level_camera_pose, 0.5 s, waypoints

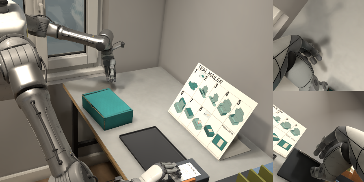R 207 959 1049, 77 50 39, 45 -87 22, 28, tips 15 28 134, 25 72 135, 6 73 135, -11 72 131. L -56 942 1769, 18 81 -56, 2 -57 -82, 54, tips 13 -16 134, 25 -86 135, 7 -85 135, -12 -86 131. Base. Camera 1775, 4 50 87, 100 -8 0
R552740512577550539545413522028t500500500i500500500m500500500r500500500 L486735692518581444502443418054t500500500i500500500m500500500r500500500 B500500500

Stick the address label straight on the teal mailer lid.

R552740512577550539545413522019t500505500i500496500m501497500r500496500 L486735692518581444501443418054t499501500m500501500r500501500
